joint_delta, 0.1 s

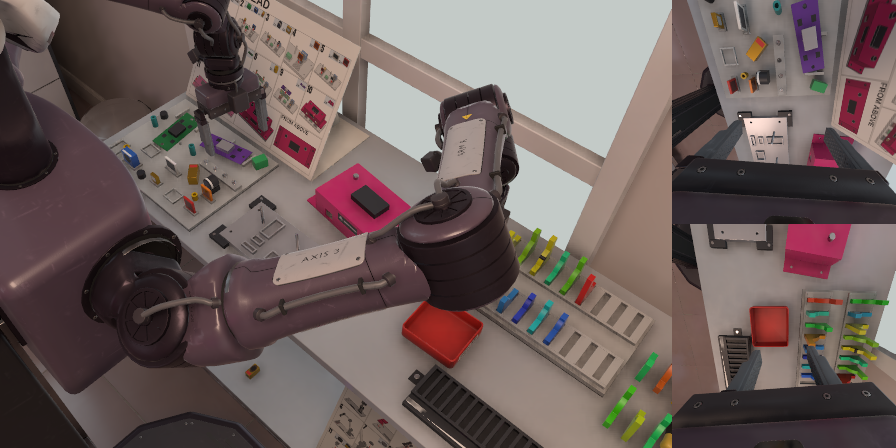R joints 127 44 -136 93 -69 24 -145, 524 -310 203, 0 0 -100, 99 13 0, 60. L joints 110 45 -118 102 -70 18 49, 477 195 156, -7 -13 -99, 99 -13 -5, 110. Torso joints 820. Base. Camera -73 -594 1038, 46 44 -77, 69 -73 0

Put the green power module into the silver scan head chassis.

R499500500500501500500500 L544477455502509496460500 B500500500
